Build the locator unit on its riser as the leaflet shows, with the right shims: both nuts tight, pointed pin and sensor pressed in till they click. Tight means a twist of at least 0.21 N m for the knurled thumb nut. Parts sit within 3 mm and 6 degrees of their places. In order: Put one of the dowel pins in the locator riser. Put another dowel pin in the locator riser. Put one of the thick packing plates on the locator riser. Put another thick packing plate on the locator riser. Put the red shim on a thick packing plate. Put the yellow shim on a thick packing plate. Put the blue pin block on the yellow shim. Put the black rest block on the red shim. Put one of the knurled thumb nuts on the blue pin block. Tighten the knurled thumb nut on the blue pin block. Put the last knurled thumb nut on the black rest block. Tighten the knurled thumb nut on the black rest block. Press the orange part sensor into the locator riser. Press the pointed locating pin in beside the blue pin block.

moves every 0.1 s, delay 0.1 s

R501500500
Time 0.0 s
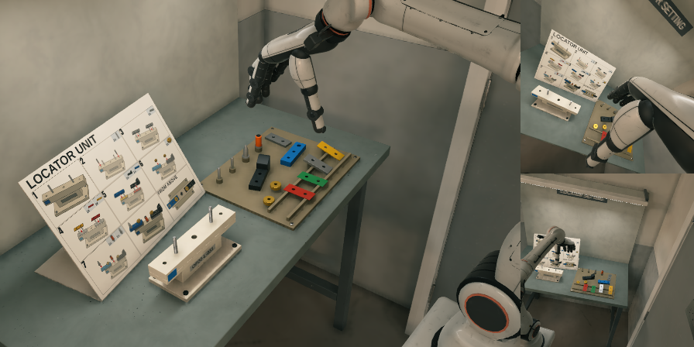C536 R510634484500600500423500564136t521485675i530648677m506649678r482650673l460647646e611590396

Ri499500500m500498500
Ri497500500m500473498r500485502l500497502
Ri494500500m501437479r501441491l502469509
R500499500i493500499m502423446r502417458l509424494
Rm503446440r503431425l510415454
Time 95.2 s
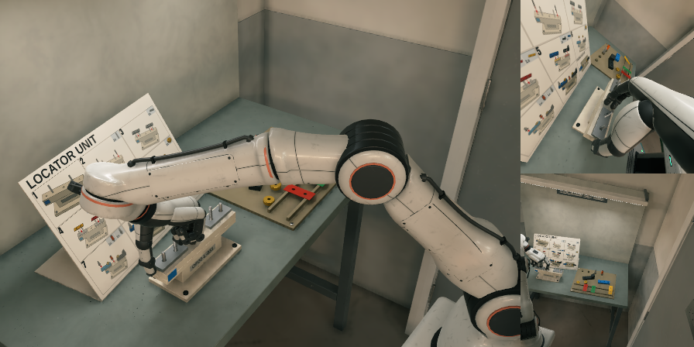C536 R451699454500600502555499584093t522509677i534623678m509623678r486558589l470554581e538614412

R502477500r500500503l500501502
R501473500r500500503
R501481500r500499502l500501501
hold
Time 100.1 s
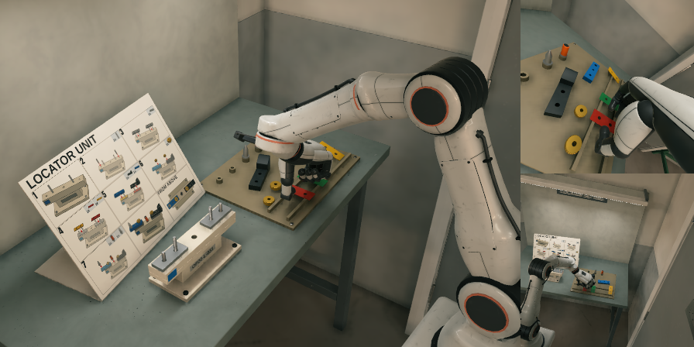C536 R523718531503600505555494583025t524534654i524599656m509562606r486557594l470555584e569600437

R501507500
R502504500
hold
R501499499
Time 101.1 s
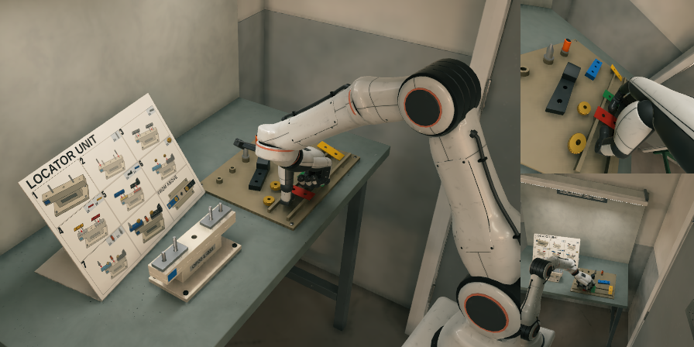C536 R523722532503600506555493583025t524535654i524599656m509562606r486557594l470555584e568602438

Ri500495500
Ri500495500
Rt501501500i501495500
Rt501502500i501495500
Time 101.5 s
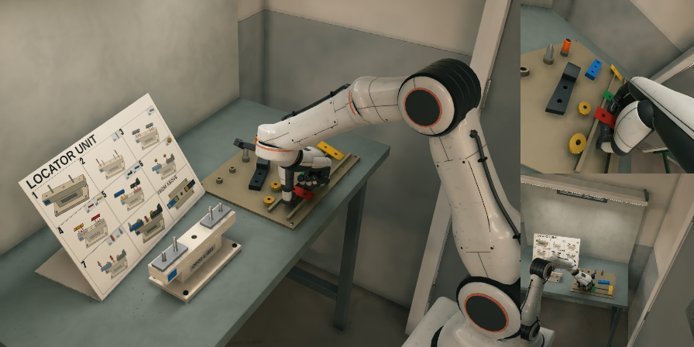C536 R523722532503600506555493583016t524540654i524592656m509562606r486557594l470555584e568602438

Rt500503500i500499500
Rt500501499i500498499m500500499
Rt500504498i501495498m500500496r500501497l500501498
Rt501508497i502490496m500499495r500500496l501501496
Rt501509497i502490496m500500495r500500496
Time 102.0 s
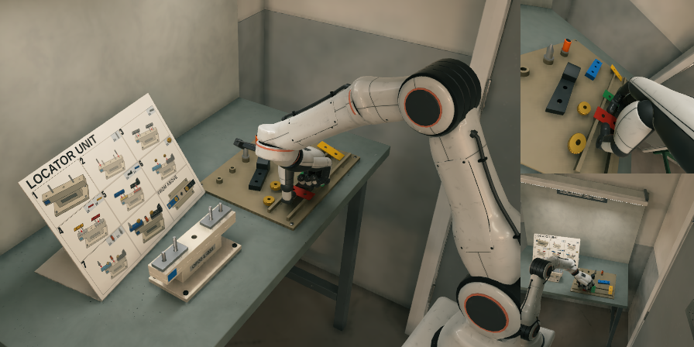C536 R523722532503600506555493583013t524542654i525589656m509562603r486557592l470556583e568602438

Rt501508498i501492498m500500495r500500496l501501496
Rt500504499i500496499m500500495r500500496l500501497
Rt500502500i500498499m500500496r500501496l500501497
R501500500i500498499m500501499l500500499
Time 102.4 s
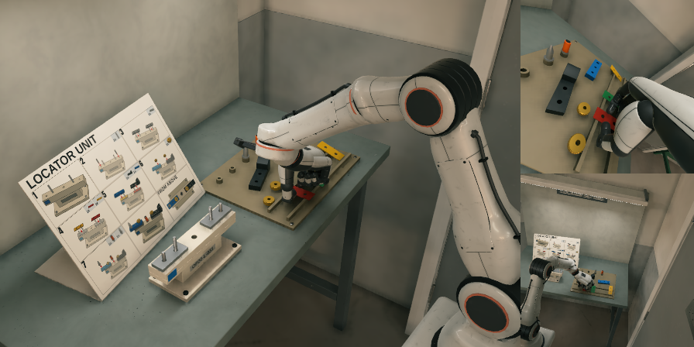C536 R523721532503600506555493583010t524543653i525587656m509562597r486557588l470557579e568601438

R501497500m500501501r500501500
R501493500
R501491500m500500502l501499502
R501490499t501503499i501496499r499500501
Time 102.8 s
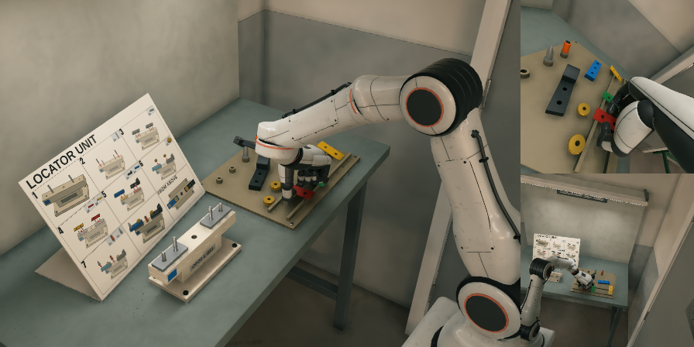C536 R523720532503600506555493583010t524543654i525587656m509562597r486558586l470557578e568601438

R501489499
R500489500
R500490500
R501494499
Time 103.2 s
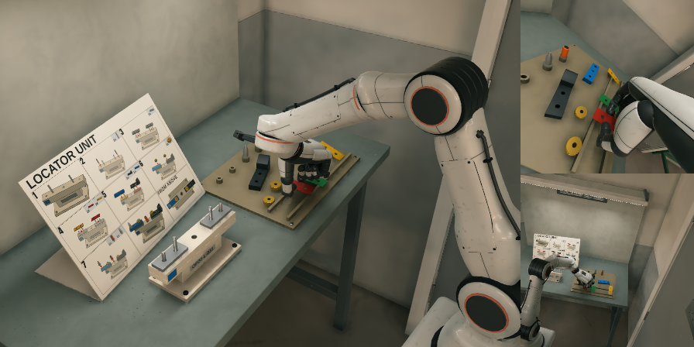C536 R523716532503600506555493583010t525543654i526587656m509562598r486558587l470556579e570600436

R501497499
hold
R501499500
R500497499500499500500
R496485496500494500500
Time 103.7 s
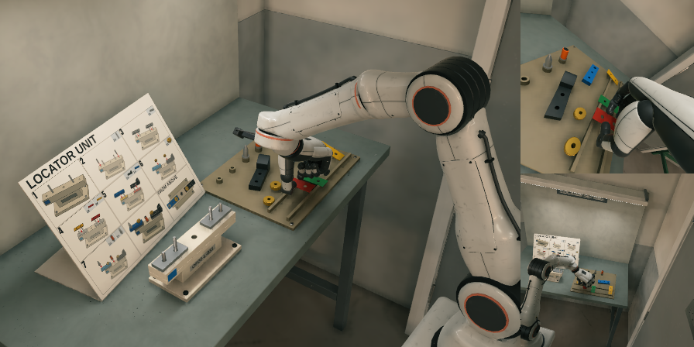C536 R523715532503600506555493583010t525543654i526587656m509562598r486558587l470556579e570600436

R492474492499489500500
R488471488499484500500
R486476485499482500500
R484481483500482501500
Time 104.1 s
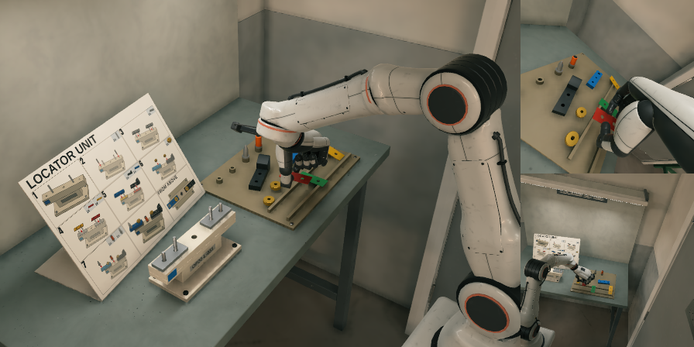C536 R519706529503600505541494591010t525543654i526587656m509562598r486558587l470556579e575596430

R482483482500482501500
R481485481499481501500
R480486481499481501500
R480489480499482500500
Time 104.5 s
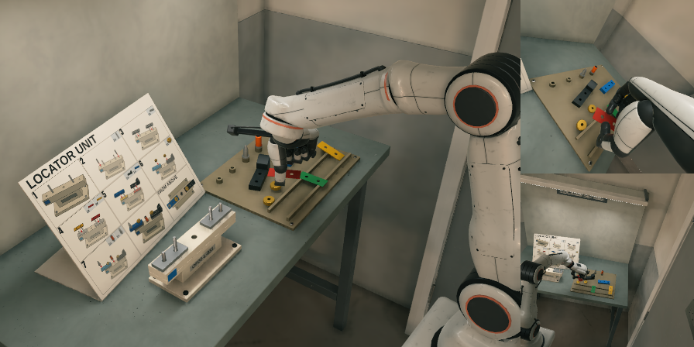C536 R511699521501600506515494599010t525543654i526587656m509562598r486558587l470556579e581593423

R479490480499482500500
R479491480499481501500
R479492480498481501500
R479492480498482501500
